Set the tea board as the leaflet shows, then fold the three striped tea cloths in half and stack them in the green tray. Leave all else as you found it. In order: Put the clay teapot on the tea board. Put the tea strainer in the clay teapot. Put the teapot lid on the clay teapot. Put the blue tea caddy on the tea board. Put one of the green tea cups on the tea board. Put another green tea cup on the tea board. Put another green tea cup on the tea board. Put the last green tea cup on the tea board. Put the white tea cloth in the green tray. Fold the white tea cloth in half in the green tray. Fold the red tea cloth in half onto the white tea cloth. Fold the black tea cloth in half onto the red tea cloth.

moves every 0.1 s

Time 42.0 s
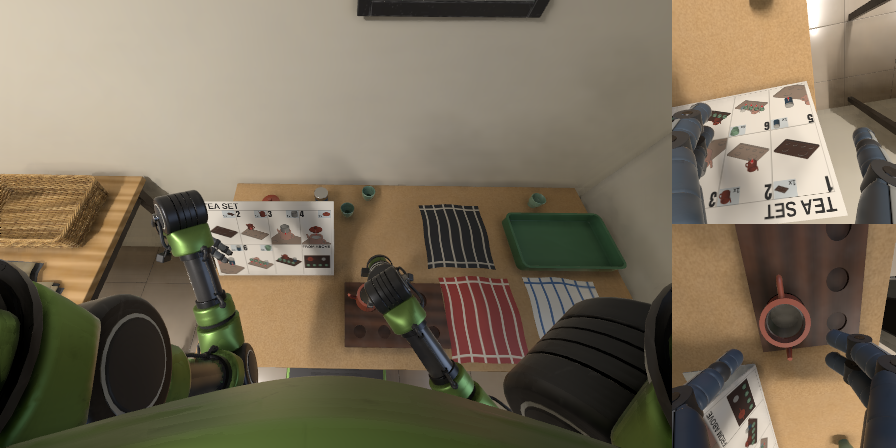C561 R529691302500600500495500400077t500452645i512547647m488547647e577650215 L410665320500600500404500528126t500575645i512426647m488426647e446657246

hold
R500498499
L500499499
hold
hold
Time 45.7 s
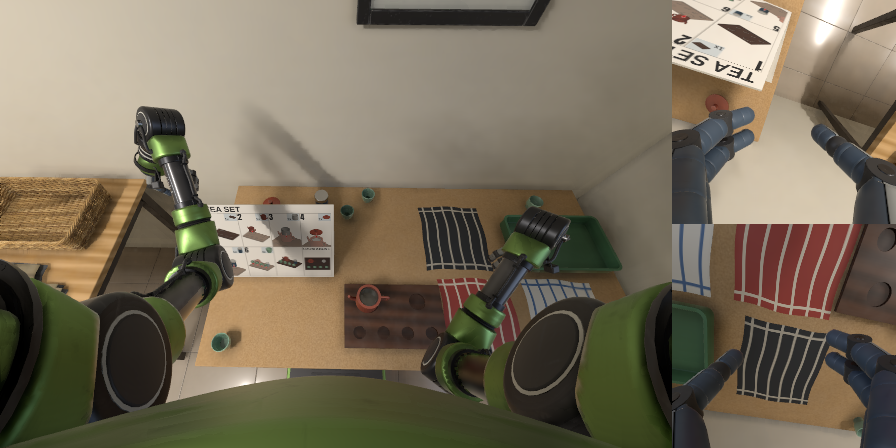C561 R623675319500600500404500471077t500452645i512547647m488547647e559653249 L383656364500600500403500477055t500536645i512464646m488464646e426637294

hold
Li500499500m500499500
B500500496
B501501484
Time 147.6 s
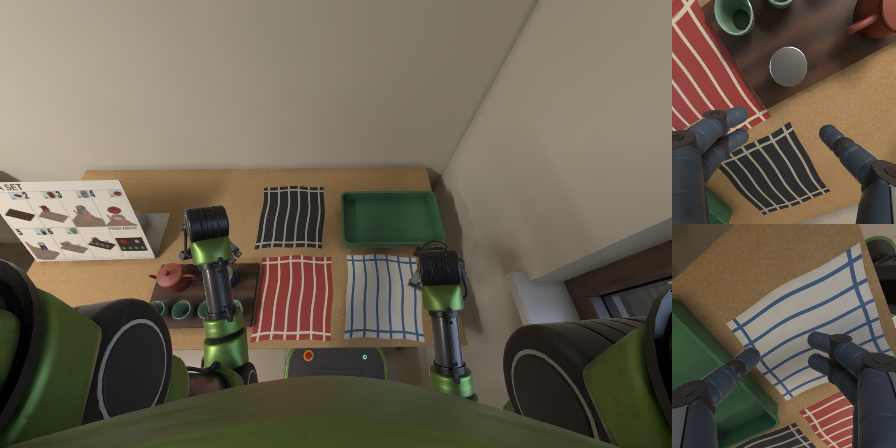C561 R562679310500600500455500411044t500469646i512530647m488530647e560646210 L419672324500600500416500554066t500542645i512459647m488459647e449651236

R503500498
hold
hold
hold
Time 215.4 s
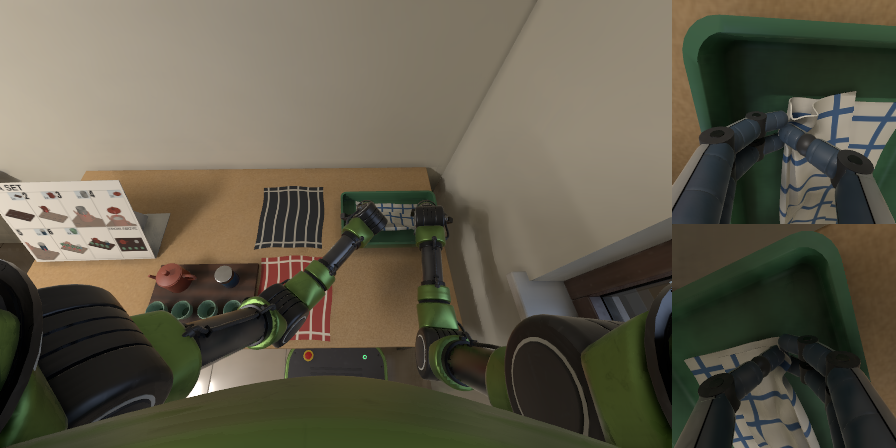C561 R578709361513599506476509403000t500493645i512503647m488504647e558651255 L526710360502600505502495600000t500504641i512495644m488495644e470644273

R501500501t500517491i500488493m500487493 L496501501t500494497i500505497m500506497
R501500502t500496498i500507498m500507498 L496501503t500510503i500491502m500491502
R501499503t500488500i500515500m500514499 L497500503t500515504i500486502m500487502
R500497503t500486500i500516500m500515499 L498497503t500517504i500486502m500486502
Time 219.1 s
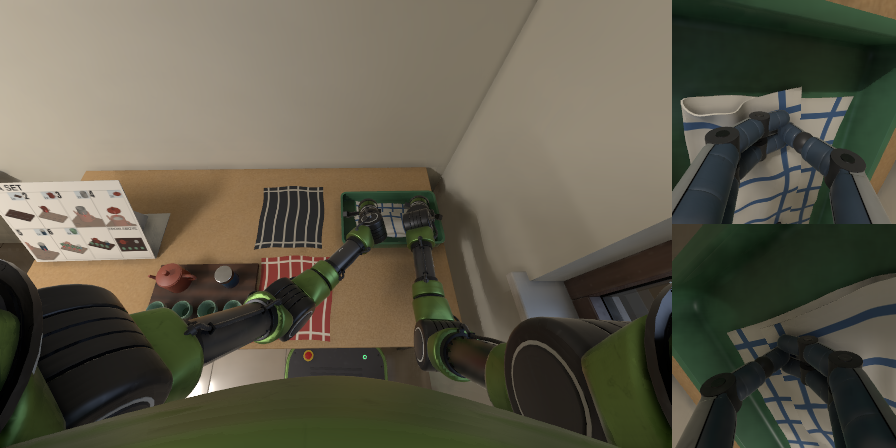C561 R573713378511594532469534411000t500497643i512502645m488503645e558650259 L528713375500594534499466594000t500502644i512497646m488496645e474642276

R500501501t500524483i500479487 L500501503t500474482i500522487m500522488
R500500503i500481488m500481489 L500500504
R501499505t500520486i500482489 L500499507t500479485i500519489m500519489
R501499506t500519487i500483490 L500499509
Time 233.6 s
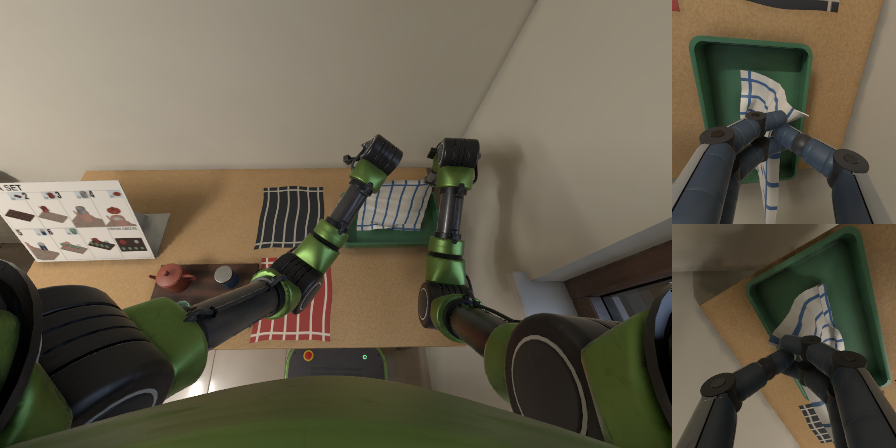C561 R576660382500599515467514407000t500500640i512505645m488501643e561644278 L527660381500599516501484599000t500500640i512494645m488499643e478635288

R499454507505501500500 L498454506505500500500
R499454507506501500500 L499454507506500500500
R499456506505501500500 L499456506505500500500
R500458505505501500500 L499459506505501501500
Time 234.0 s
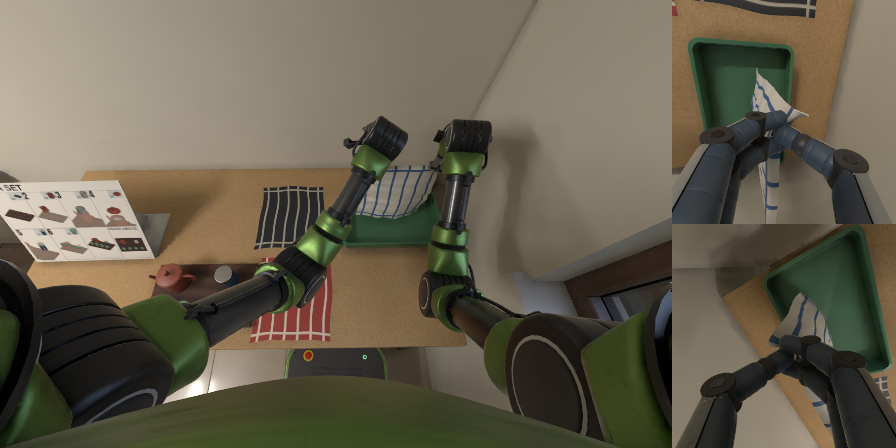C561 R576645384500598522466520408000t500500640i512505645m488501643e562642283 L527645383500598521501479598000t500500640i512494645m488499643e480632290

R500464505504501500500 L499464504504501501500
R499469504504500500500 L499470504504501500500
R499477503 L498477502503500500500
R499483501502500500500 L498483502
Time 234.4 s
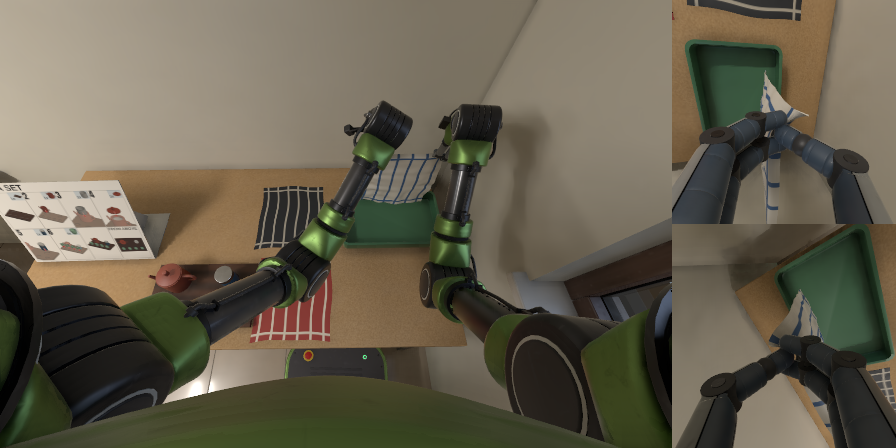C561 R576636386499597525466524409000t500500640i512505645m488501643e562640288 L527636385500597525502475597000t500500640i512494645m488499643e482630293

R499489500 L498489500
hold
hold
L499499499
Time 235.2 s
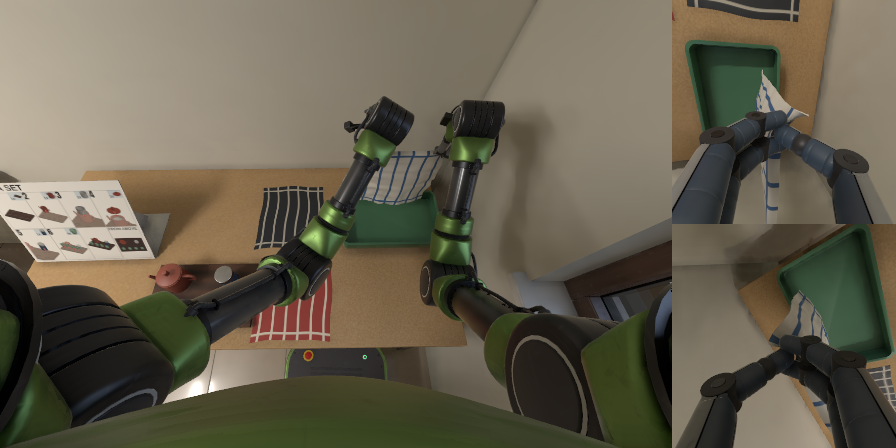C561 R576634386499597526466524409000t500500640i512504645m488501643e562639289 L527634385500597526502474597000t500500640i512494645m488499643e483629294

hold
hold
hold
hold
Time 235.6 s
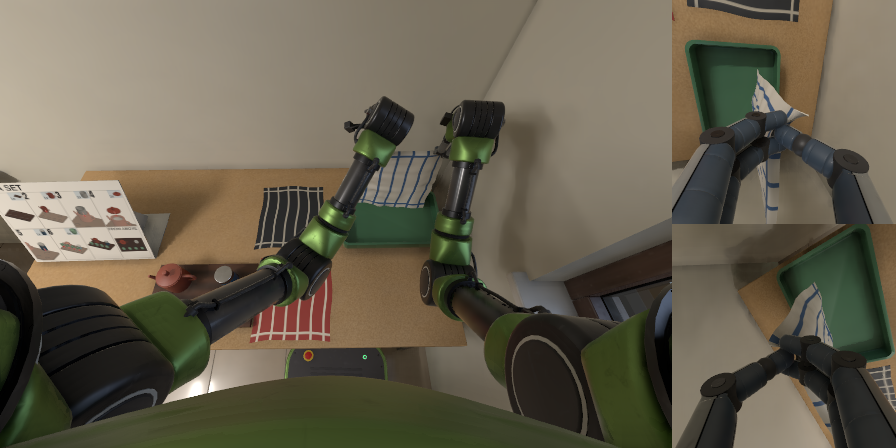C561 R576634386499597526466524409000t500500640i512504645m488501643e562639289 L527634385500597526502474597000t500500640i512494645m488499643e483629294

hold
hold
hold
hold
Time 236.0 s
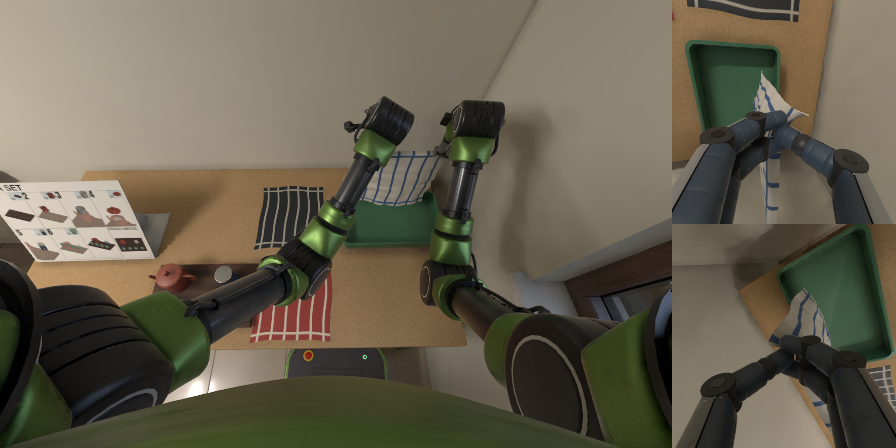C561 R576634386499597526466524409000t500500640i512504645m488501643e562639289 L527634385500597526502474597000t500500640i512494645m488499643e483629294

hold
hold
hold
hold
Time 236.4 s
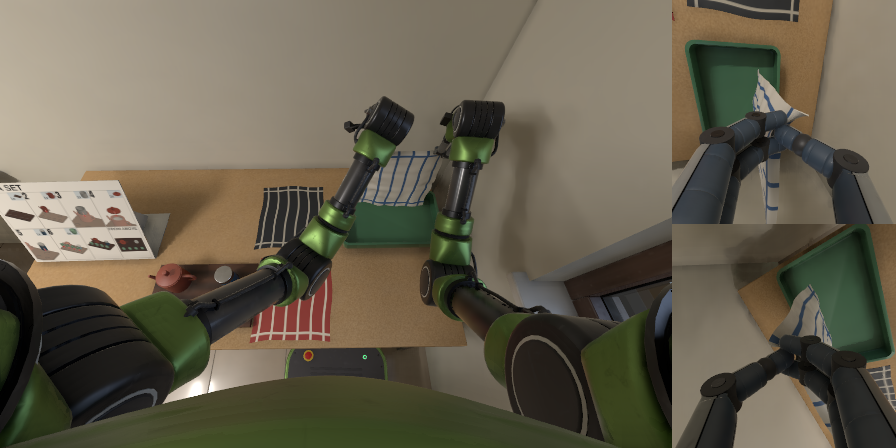C561 R576634386499597526466524409000t500500640i512504645m488501643e562639289 L527634385500597526502474597000t500500640i512494645m488499643e483629294

hold
hold
hold
hold
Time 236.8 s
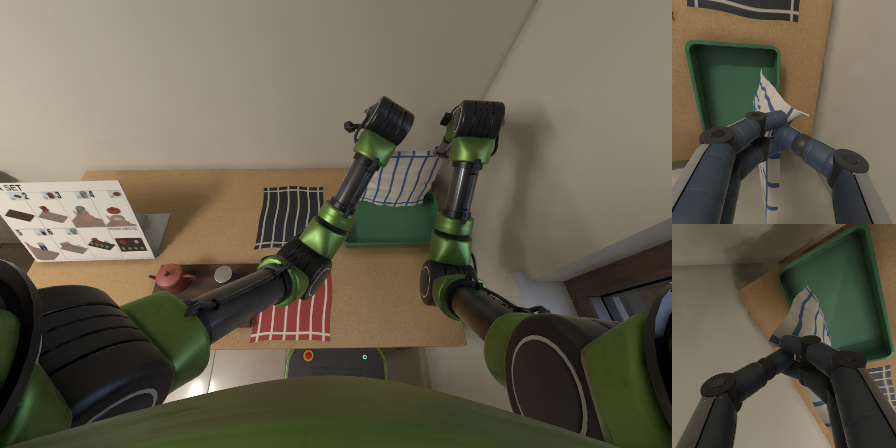C561 R576634386499597526466524409000t500500640i512504645m488501643e562639289 L527634385500597526502474597000t500500640i512494645m488499643e483629294

hold
hold
hold
hold
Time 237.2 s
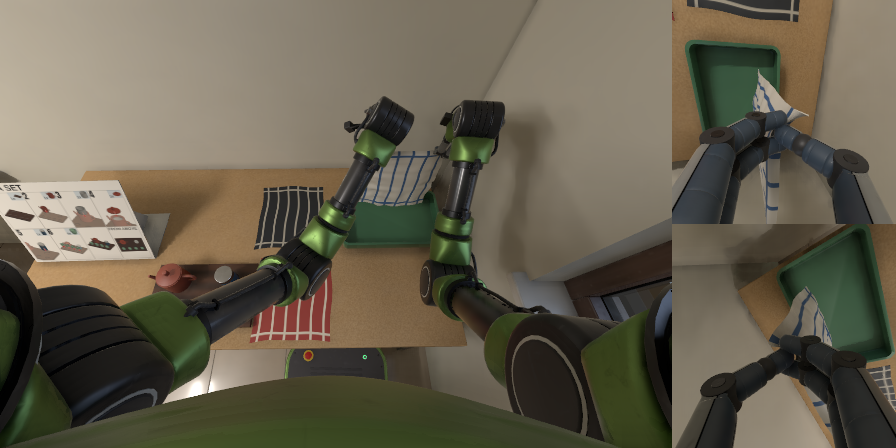C561 R576634386499597526466524409000t500500640i512504645m488501643e562639289 L527634385500597526502474597000t500500640i512494645m488499643e483629294

hold
hold
hold
hold
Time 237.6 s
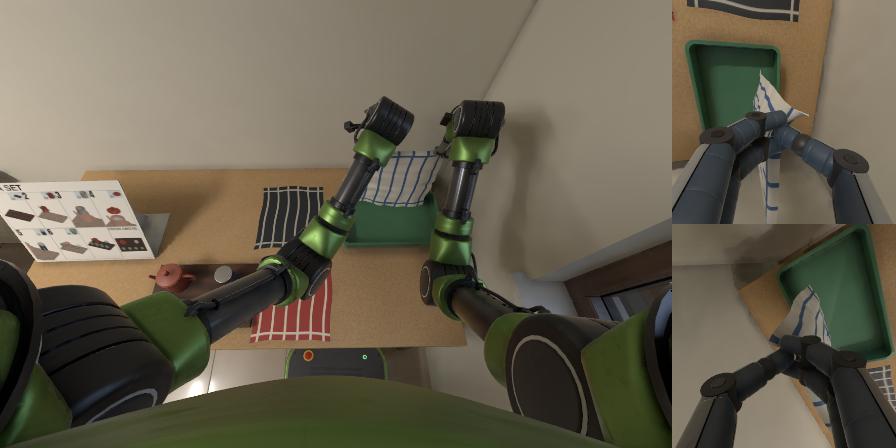C561 R576634386499597526466524409000t500500640i512504645m488501643e562639289 L527634385500597526502474597000t500500640i512494645m488499643e483629294

R499499504 L498499504
R499499510 L499499510501500500500
R500499519501500500500 L499499519502500500500
R500499527502499499500 L499499527
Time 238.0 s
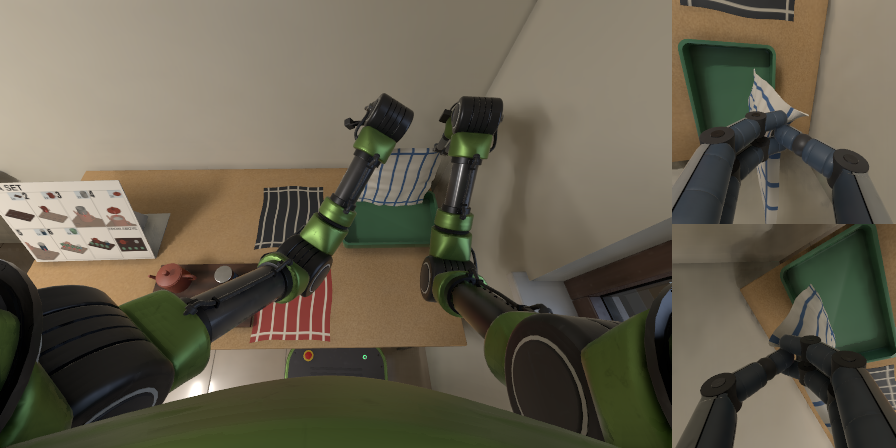C561 R576634390499597526466524409000t500500640i512504645m488501643e562638291 L527634389499596527502473596000t500500640i512494645m488499643e483628295

R500499535503499499500 L498499535503500500500
R499500540503499499500 L499500540
R500504541503499500500 L499503541503500500500
R499508539504499500500t500516489m500484491 L500508539503500499500
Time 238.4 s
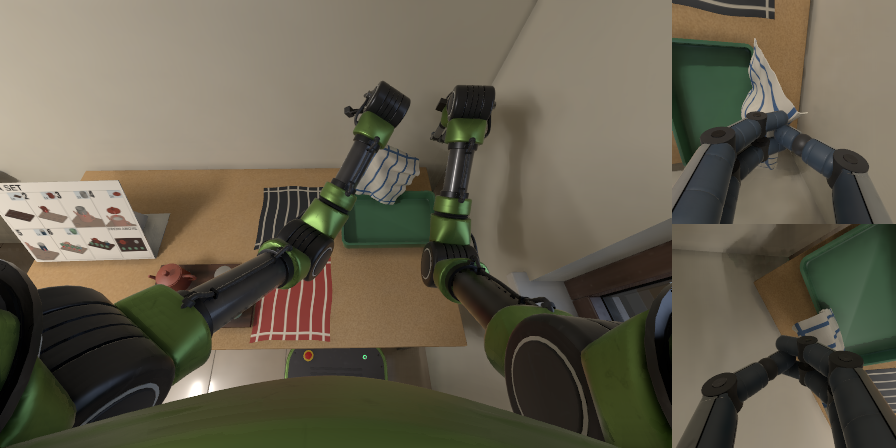C561 R576635403500596529467527410000t500502639i512501644m488501643e563633297 L527635402499596529502471596000t500500640i512495645m488499643e484622301

R499519529 L499519529503500499500
R499529517 L499530517
R499537501501500500500 L499537501
R499538488500500500500 L499539488
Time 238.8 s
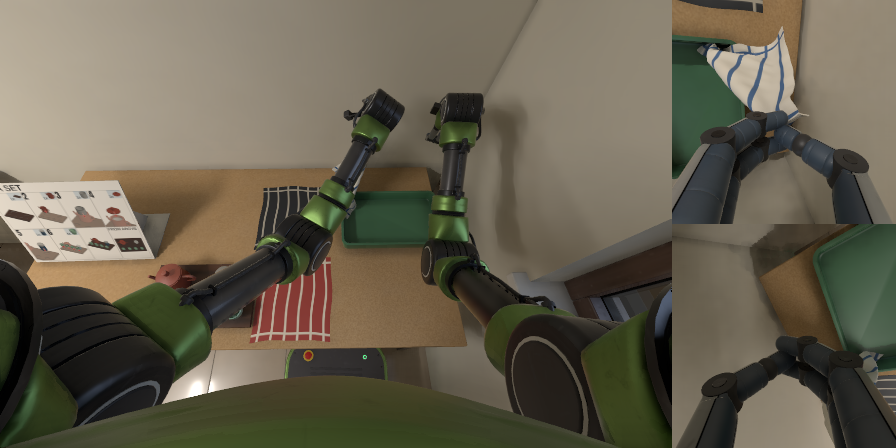C561 R576644408499595530467529410000t500502639i512501644m488501643e563633298 L527644407499595530501470595000t500500640i512495645m488499643e483620303

R499536477 L499536477500501500500
R499532470499500500500 L499533470499501500500
R499531466498500500500 L499530467498500500500
R499529465 L499529465498500500500
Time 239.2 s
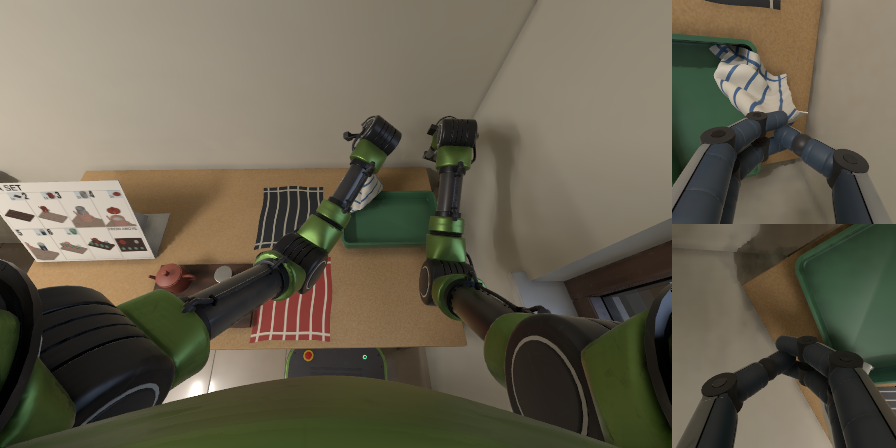C561 R576655400499596529467527410000t500502639i512501644m488501643e562639289 L527655399500596529502471596000t500500640i512495645m488499643e481628296

R499529465498500500500 L499529465498500500500
R499528465498500500500 L499528464498500500500
R499527464498500500500 L499527464498500500500
R499526463498500500500 L500526463498500500500
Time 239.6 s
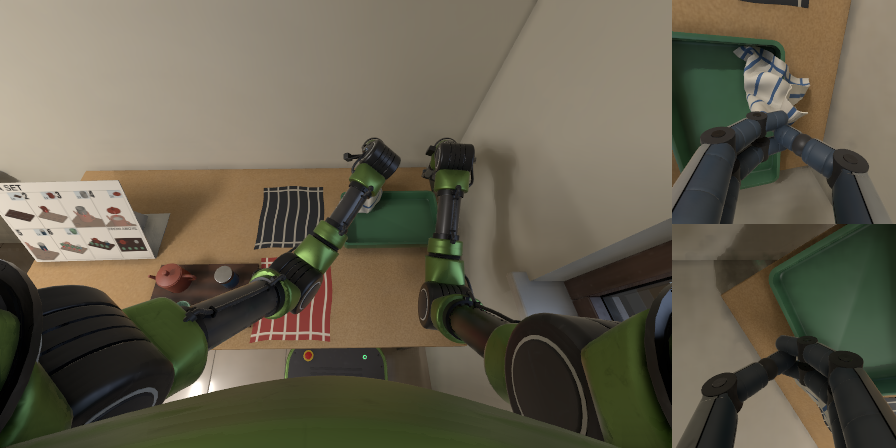C561 R576665389499596527467526409000t500502639i512501644m488501643e561645278 L527665388500596527502473596000t500500640i512495645m488499643e478635288

R500526462498500500500 L499526463498500500500
R500525462498500499500 L500526462497500500500
R500524462498500499500 L499525462
R499523461497500500500 L499524461497500500500
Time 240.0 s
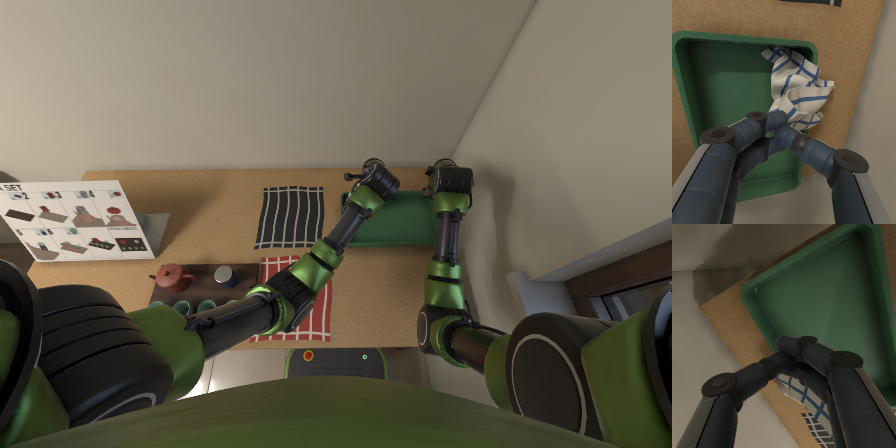C561 R577673377500597525467524408000t500502639i512501644m488501643e560649266 L527673376500597525502475597000t500500640i512495645m488499643e475640280

R499521460 L499521460
R499519460498500500500 L499520459498500500500
R499518460498500500500 L500517460498500500500
R499516463498500500500 L499516463498500500500
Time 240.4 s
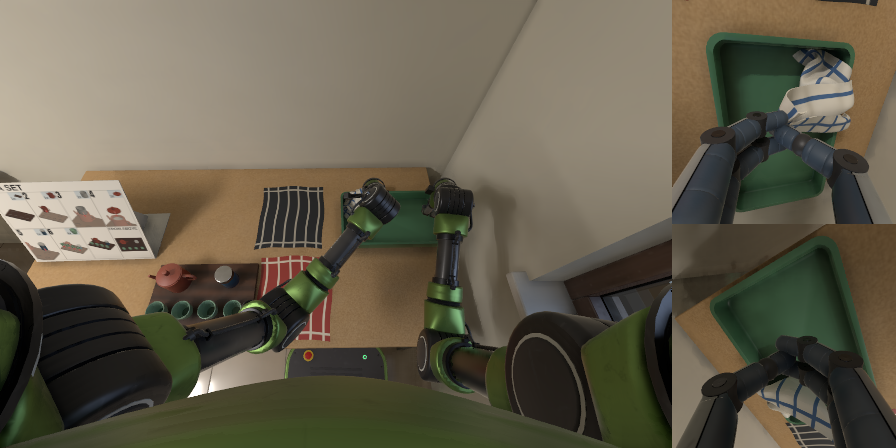C561 R577680364499597523467522408000t500502639i512501644m488501643e559651254 L527680363500597523502477597000t500500640i512495645m488499643e471644271

R500514467498500500500 L500513468498500500500
R500511473 L499512473498500500500
R500508479 L500509479
R499505485499500500500 L499506484
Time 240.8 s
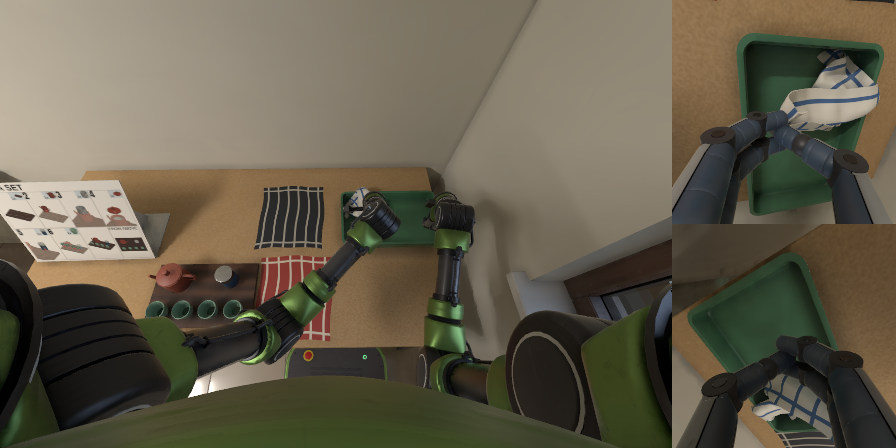C561 R577684356499598522467520408000t500502639i512501644m488501643e557652245 L528683355500598521502479598000t500500640i512495645m488499643e468647266

R499503491 L499503490
hold
hold
hold
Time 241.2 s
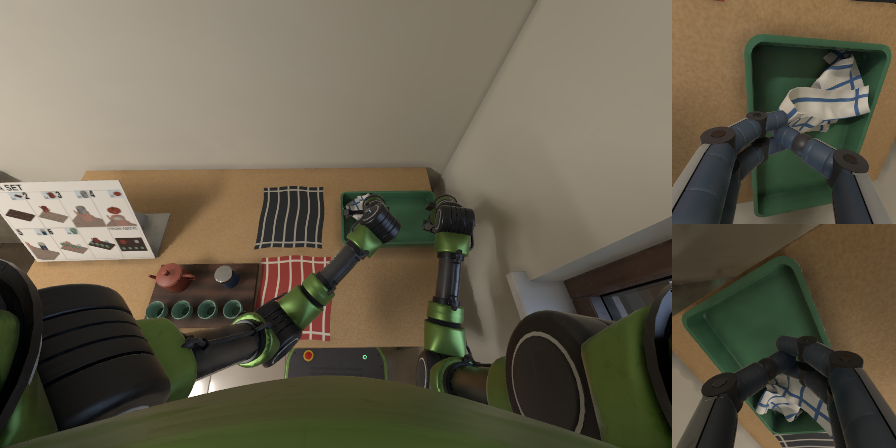C561 R577684354499598521467520408000t500502639i512501644m488501643e557652243 L528684353500598521502479598000t500500640i512495645m488499643e467647264

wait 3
R499498499t500515491i500485492m500486493 L499497500
R499496499t500512493i500488493m500488494 L499494501
R498493500t500507497i500492496m500493497 L498490503
R498491500t500496502i500502500m500502500 L498486505
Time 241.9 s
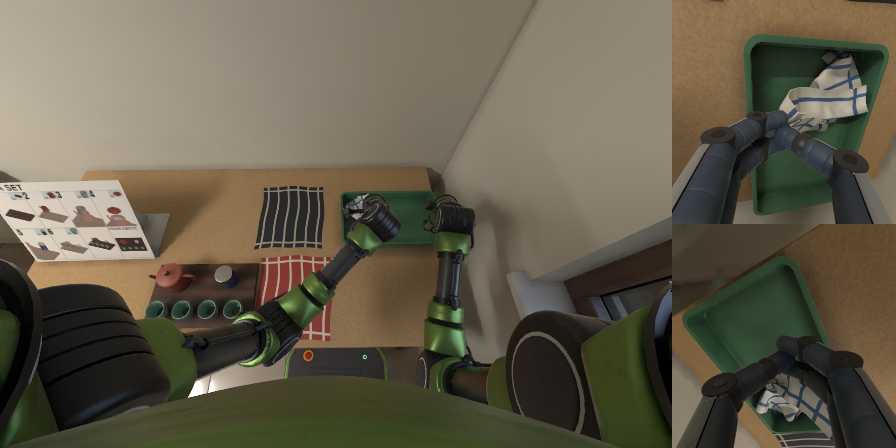C561 R577684354499598521467519408000t500501640i512502644m488501644e557652243 L528683354500598521502479598000t500500640i512495645m488499643e467647265

R497488501499500500500t500488505i500508502m500509502 L497482507499499500500
R497486501t500487505i500509502m500509502 L496478508
R496484501t500488505m500508503 L496474510
R496483501499500500500t500492502i500506501m500506501 L496471511499499500500
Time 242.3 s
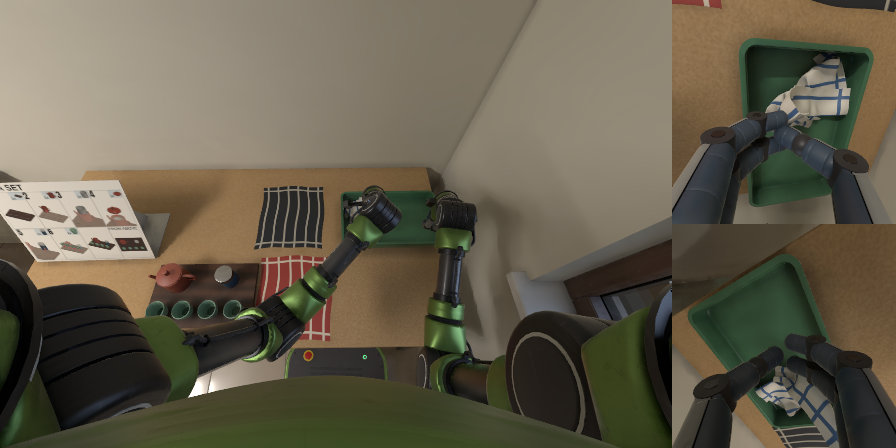C561 R576680355499598520467519407004t500489645i512510646m488510646e557652245 L527677357499598520501480598000t500500640i512495645m488499643e469646267

R496482502 L496469512
R496481502499500500500t500496500i500504500m500504500 L495469511499499500500
R496481501 L495469512499499499500
R496481501499500500500t500496500i500503500m500504500 L495469511
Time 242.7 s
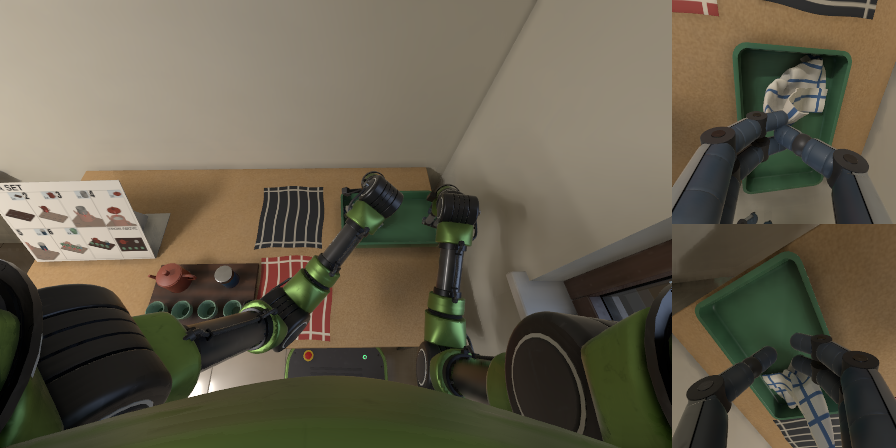C561 R575674356499598519467518407013t500484645i512515647m488514646e558651248 L525667360500598519500481598000t500500640i512495645m488499643e471644272

R496481501 L496469510499499500500
R496481501499500499500t500497500i500503500m500503500 L496468509499499500500
R496482501 L495468507
R497481501499500500500t500497500i500503500m500503500 L495467505500499500500
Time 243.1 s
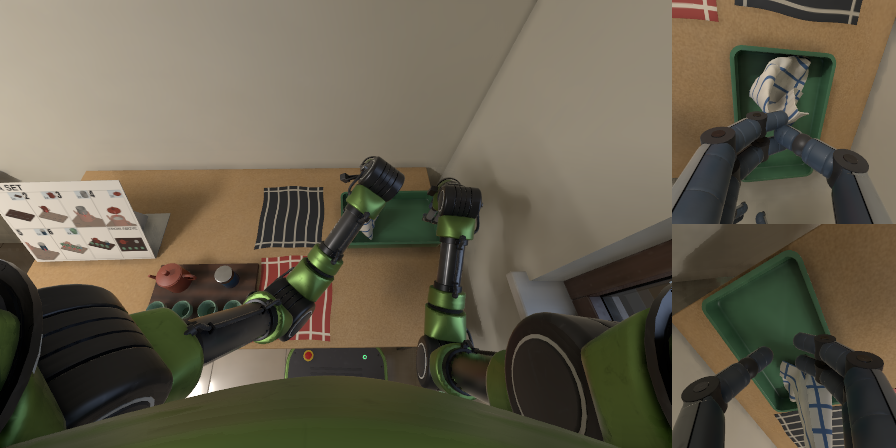C561 R574668356500598518467517407020t500481645i512518647m488518646e558651251 L524657364500598518499482598000t500500640i512495645m488499643e474642277

R497481501t500498500 L495467502
R497481500499501500500t500497500i500503500m500503500 L495467500502500500500
R497481499 L495467498502500500500
R496480499500501500500t500498500i500503500m500503500 L495467496502500500500
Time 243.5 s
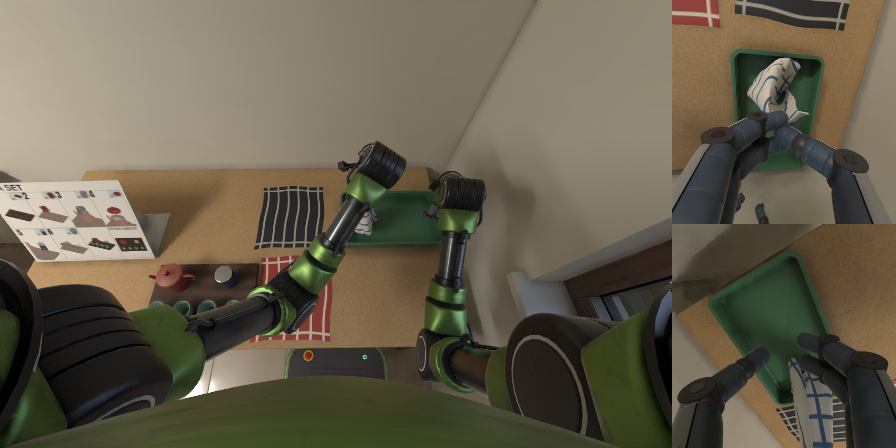C561 R573662356500598517467516407026t500478646i512520647m488521646e558651254 L523647364500598519498481598000t500500640i512495645m488499643e476640279

R496481499m500502500 L495467495502500500500
R497482499t500498500i500503500m500503500 L495467495502500500500
R497481499500501500500t500498500m500502500 L495467495502500500500
R497481499t500497500i500503500m500503500 L495467495502500500500
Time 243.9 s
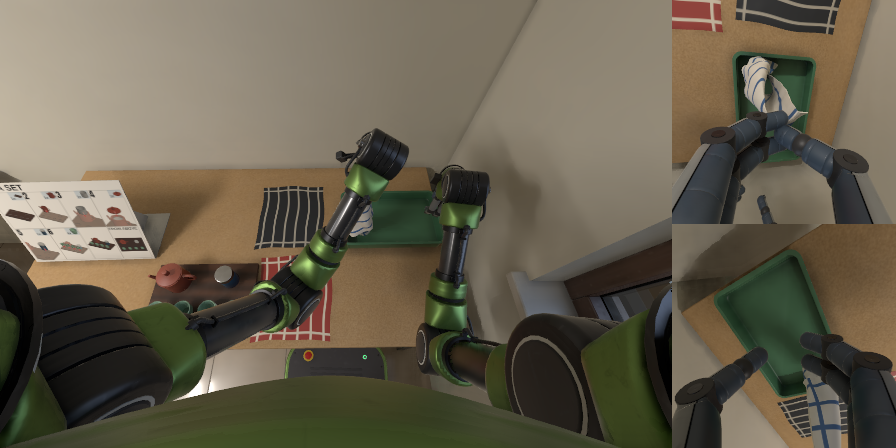C561 R573657356500598517466516407030t500476646i512523647m488524647e559650257 L522636363500598521498479598000t500500640i512495645m488499643e478638282

R497481499i500502500m500502500 L495467495502500500500
R497481499500501500500t500497500i500502500m500502500 L495467495502500500500
R497481499 L496468495502500500500
R497483499t500498500i500502500m500502500 L495470494
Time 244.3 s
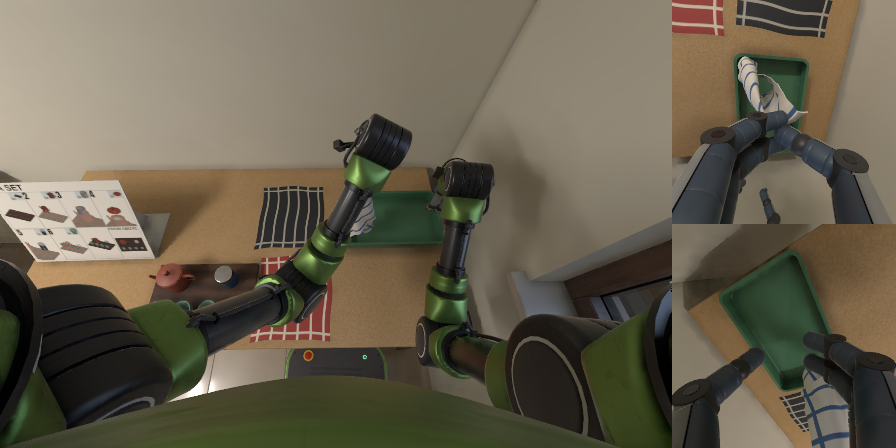C561 R572651356500598518465516408036t500473646i512526647m488526647e559650261 L520626362500597523498477597000t500500640i512495645m488499643e481636284

R498485499 L496473495502500500500
R498486499500501500500t500499500i500502500 L496476496
R498488499m500501500 L497480496
R498490499 L497483497
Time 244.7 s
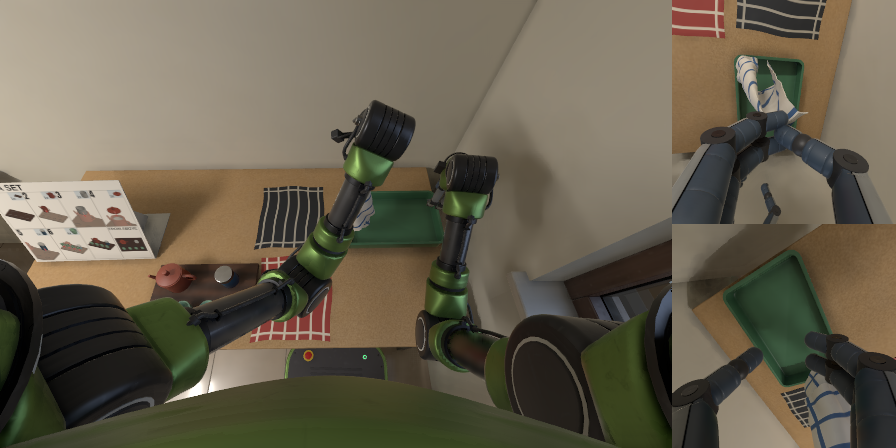C561 R572646356500598518464516408039t500471646i512528647m488527647e559649264 L519618361500597525498475597000t500500640i512495645m488499643e483633287

R498492499 L497487497501500500500
L497491498
R499496499 L498494498
hold
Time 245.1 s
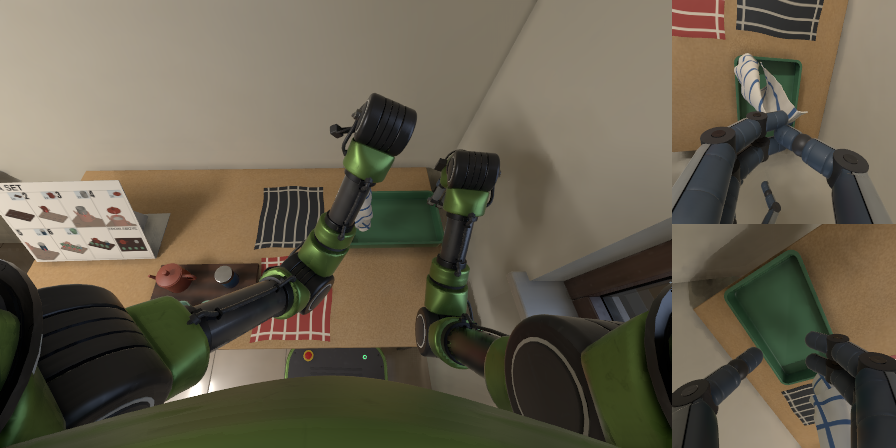C561 R571644356500598517464516408039t500471646i512528647m488528647e559649265 L519614360500597526499474597000t500500640i512495645m488499643e484632288

R499498499
hold
hold
hold
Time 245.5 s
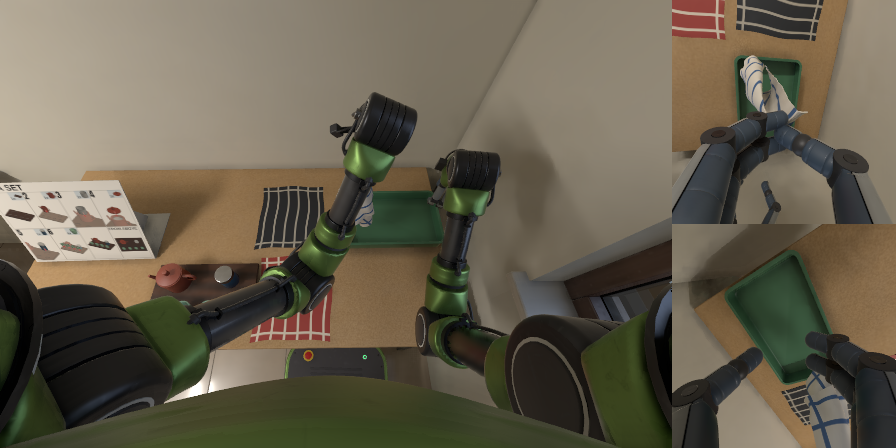C561 R571644356500598517464516408039t500471646i512528647m488528647e559649265 L519614360500597526499474597000t500500640i512495645m488499643e484632288

hold
hold
hold
hold
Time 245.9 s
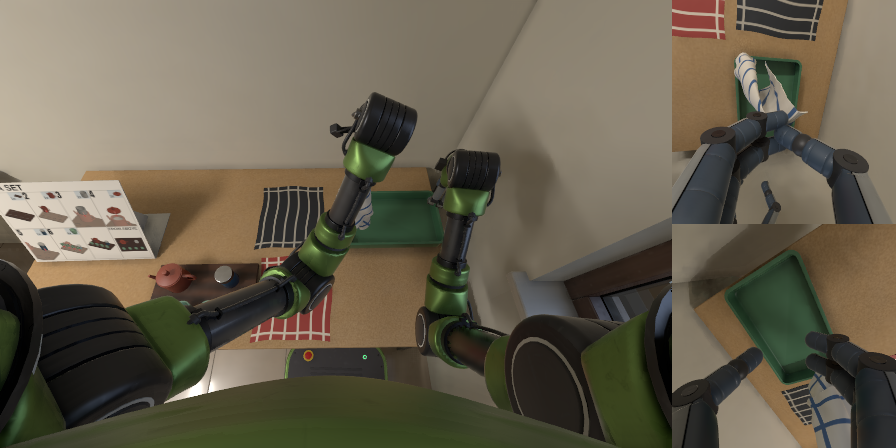C561 R571644356500598517464516408039t500471646i512528647m488528647e559649265 L519614360500597526499474597000t500500640i512495645m488499643e484632288

hold
hold
hold
hold
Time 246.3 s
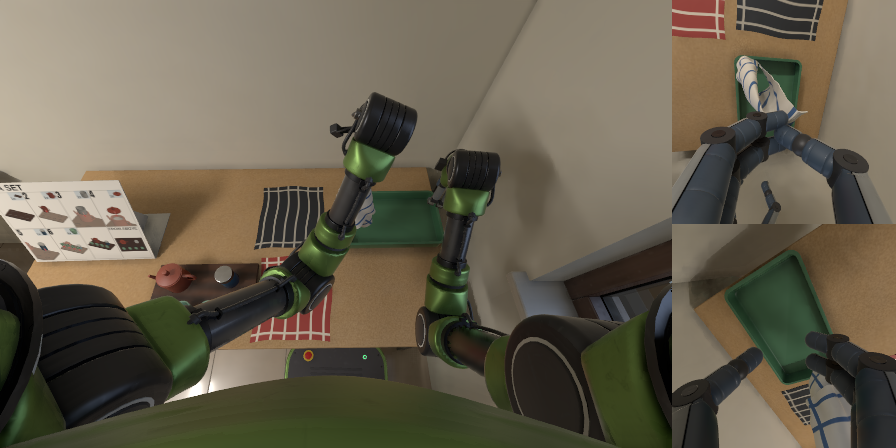C561 R571644356500598517464516408039t500471646i512528647m488528647e559649265 L519614360500597526499474597000t500500640i512495645m488499643e484632288

hold
hold
hold
hold
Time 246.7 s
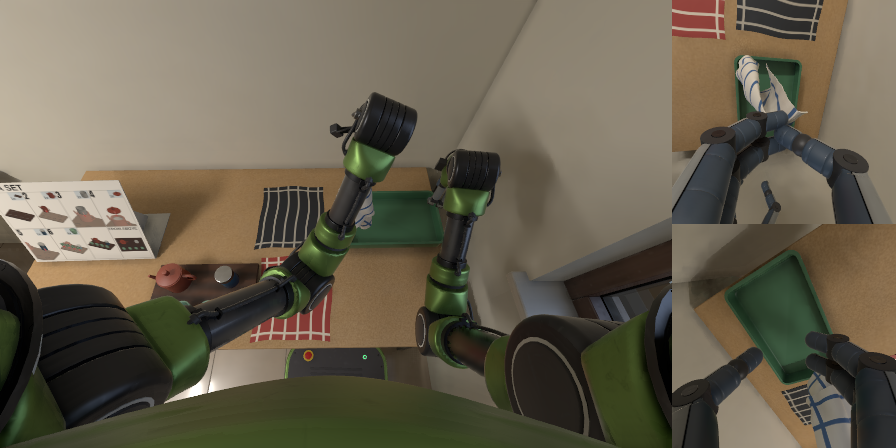C561 R571644356500598517464516408039t500471646i512528647m488528647e559649265 L519614360500597526499474597000t500500640i512495645m488499643e484632288

hold
hold
hold
hold
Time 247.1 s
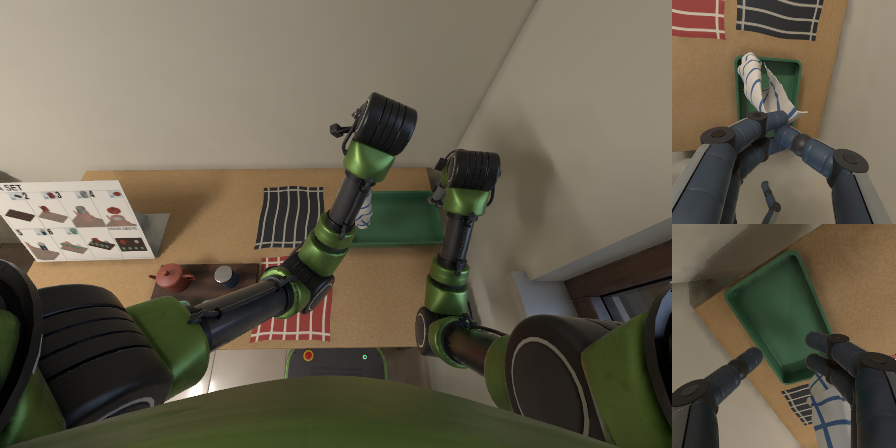C561 R571644356500598517464516408039t500471646i512528647m488528647e559649265 L519614360500597526499474597000t500500640i512495645m488499643e484632288

hold
hold
hold
hold
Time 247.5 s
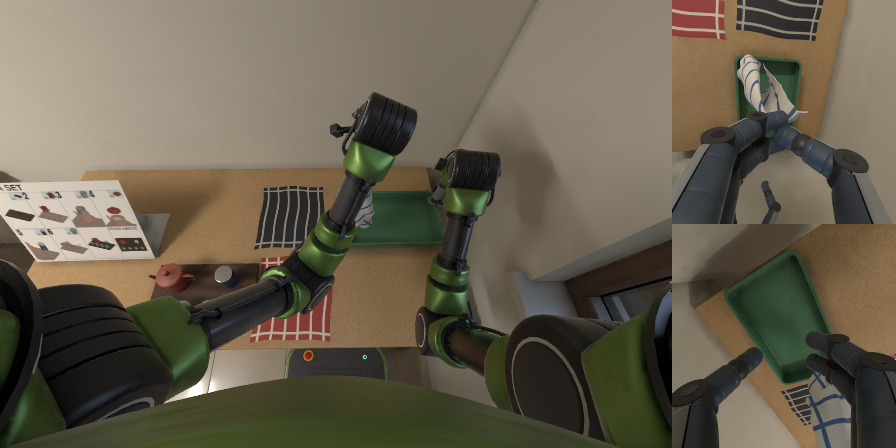C561 R571644356500598517464516408039t500471646i512528647m488528647e559649265 L519614360500597526499474597000t500500640i512495645m488499643e484632288

hold
hold
hold
hold
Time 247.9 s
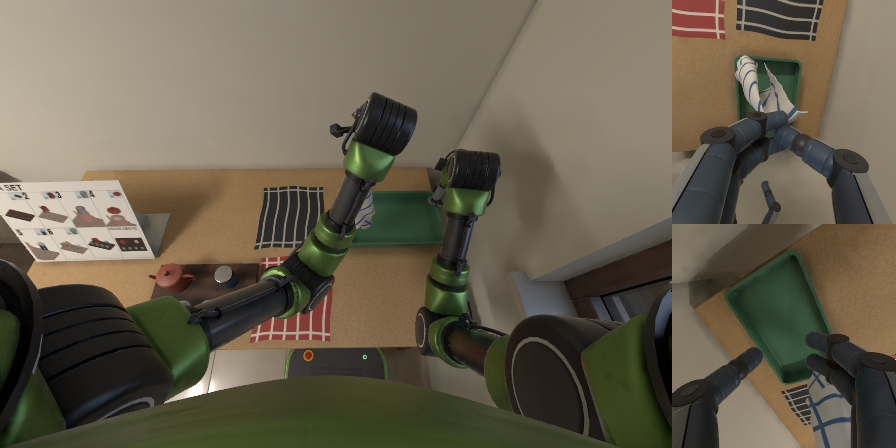C561 R571644356500598517464516408039t500471646i512528647m488528647e559649265 L519614360500597526499474597000t500500640i512495645m488499643e484632288

hold
hold
hold
hold
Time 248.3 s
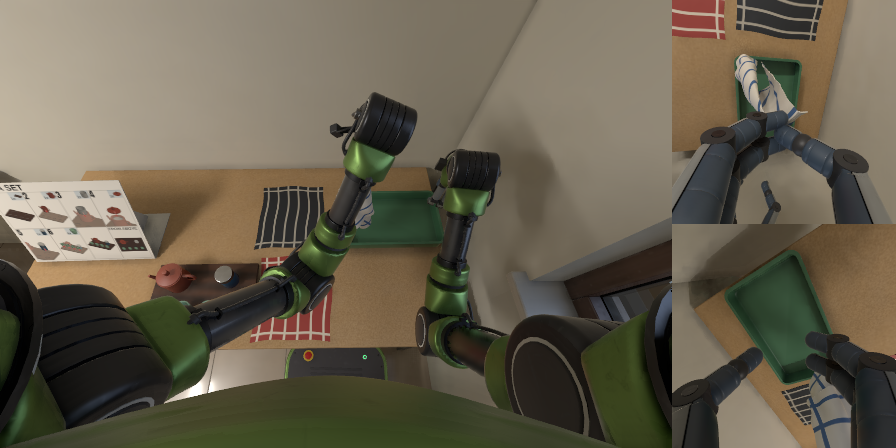C561 R571644356500598517464516408039t500471646i512528647m488528647e559649265 L519614360500597526499474597000t500500640i512495645m488499643e484632288

hold
hold
hold
hold
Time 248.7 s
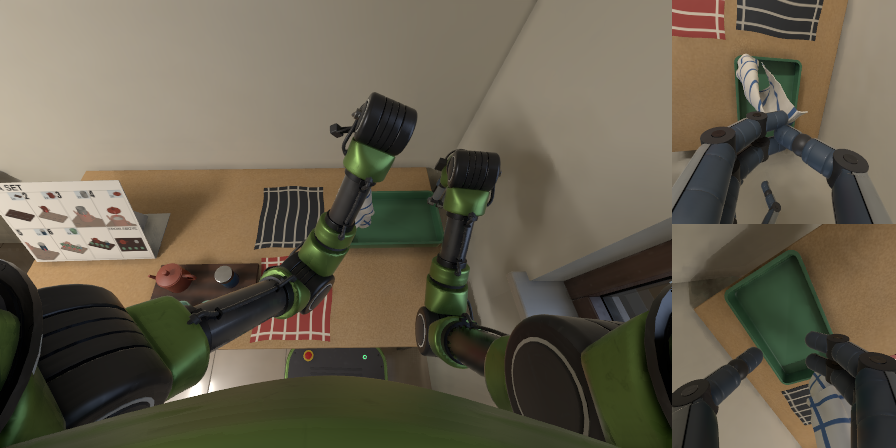C561 R571644356500598517464516408039t500471646i512528647m488528647e559649265 L519614360500597526499474597000t500500640i512495645m488499643e484632288

hold
hold
hold
hold
